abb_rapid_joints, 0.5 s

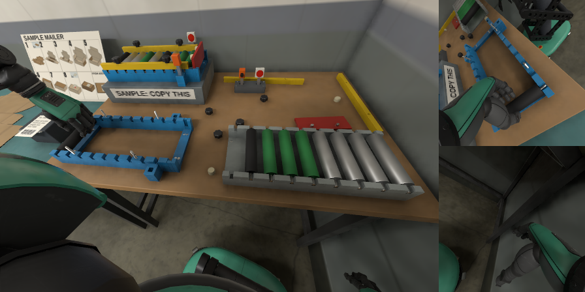R joints -50 12 11 126 19 -30 -3, 224 -289 603, 0 0 -100, 100 0 0, 96, tips 15 -12 123, 21 106 124, 4 106 125, -13 107 122, -28 104 102. L joints 58 112 -63 83 123 -81 -105, 285 639 909, -5 34 -94, -24 91 34, 33, tips 15 -23 124, 21 -72 125, 4 -71 125, -13 -71 121, -27 -73 109. Torso joints 205. Base. Head 24 42. Camera 149 34 1247, 55 30 -78, 40 -91 -7
T_ROB_R: MoveAbsJ [-49.6,11.8,10.8,125.6,18.8,-30.4,-3.4], vmax, fine, tool0;
T_ROB_R: g_MoveTo 96.0;
T_ROB_R: Set_thumb [15.0,-12.0,123.1];
T_ROB_R: Set_index [21.1,105.7,124.2];
T_ROB_R: Set_middle [4.0,106.2,125.3];
T_ROB_R: Set_ring [-12.5,106.7,121.6];
T_ROB_R: Set_little [-28.1,104.4,102.2];
T_ROB_L: MoveAbsJ [57.6,111.6,-63.3,83.4,123.3,-80.7,-105.3], vmax, fine, tool0;
T_ROB_L: g_MoveTo 33.2;
T_ROB_L: Set_thumb [14.8,-23.1,124.2];
T_ROB_L: Set_index [20.7,-71.5,124.9];
T_ROB_L: Set_middle [4.2,-71.1,124.5];
T_ROB_L: Set_ring [-12.5,-71.1,121.0];
T_ROB_L: Set_little [-26.9,-73.2,109.4];
Set_torso [204.8];
Set_base [0.0,0.0,0.0];
Set_head [24.0,41.9];

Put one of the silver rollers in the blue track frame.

T_ROB_R: Set_thumb [14.9,-11.9,123.1];
T_ROB_R: Set_index [21.1,105.6,124.3];
T_ROB_R: Set_middle [3.9,106.2,125.3];
T_ROB_R: Set_ring [-12.6,106.7,121.6];
T_ROB_L: MoveAbsJ [58.4,114.2,-58.2,88.4,123.1,-84.3,-99.9], vmax, fine, tool0;
T_ROB_L: g_MoveTo 33.9;
T_ROB_L: Set_thumb [14.9,-23.0,124.2];
T_ROB_L: Set_index [20.7,-71.9,124.9];
T_ROB_L: Set_middle [4.2,-71.1,125.5];
T_ROB_L: Set_ring [-12.5,-71.3,121.0];
T_ROB_L: Set_little [-27.0,-73.3,109.3];
Set_head [23.9,41.9];
